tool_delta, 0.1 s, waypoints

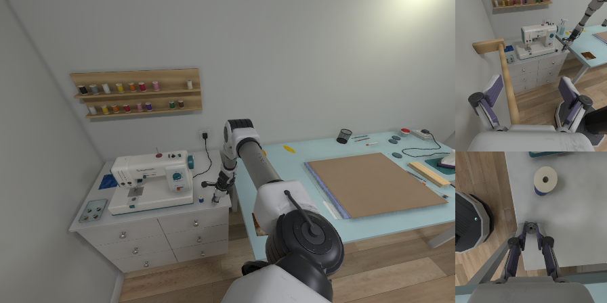R -72 822 575, -34 94 -3, -8 1 100, 19. L -579 343 -115, 15 35 93, 98 4 -17, 96. Camera 844, 0 63 78, 100 0 0

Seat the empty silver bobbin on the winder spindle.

R507500481500500499491 L500500500
